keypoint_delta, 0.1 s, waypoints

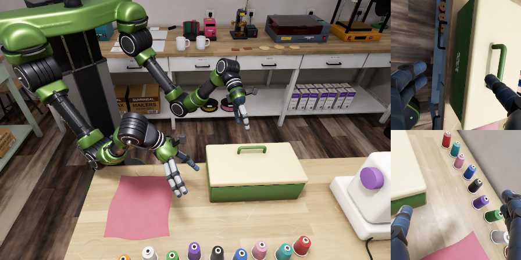R -19 593 461, 60 66 -45, -30 -34 -89, 126, tips 0 -75 146, 12 74 147, -12 74 146. L 200 597 744, 28 89 -35, 5 -38 -93, 86, tips 0 53 146, 12 -51 147, -12 -51 147. Camera 775, 0 65 76, 100 0 0

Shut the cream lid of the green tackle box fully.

R500500500499501501499501501t500500500i500500500m500500500 L478480526502486463498514537t500522500i500478500m500477500
